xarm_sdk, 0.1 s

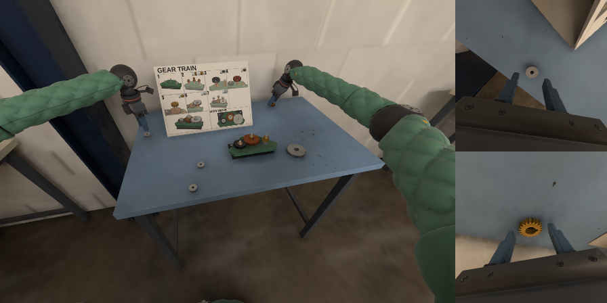R 1089 -225 27, 23 29 -93, -79 61 0, 61. L 763 409 59, 0 0 -100, -71 -71 0, 44. Camera 148 5 484, 73 3 -68, 4 -100 0
right.set_servo_cartesian([1089.3, -225.3, 26.5, -179.9, 21.9, -127.8])
right.set_gripper_position(469)
left.set_servo_cartesian([762.7, 408.5, 58.7, -179.9, -0.1, -45.0])
left.set_gripper_position(343)

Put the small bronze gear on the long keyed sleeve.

right.set_servo_cartesian([1089.1, -225.7, 17.4, -179.8, 21.9, -127.8])
left.set_servo_cartesian([762.9, 408.6, 58.6, -179.9, 0.0, -45.0])
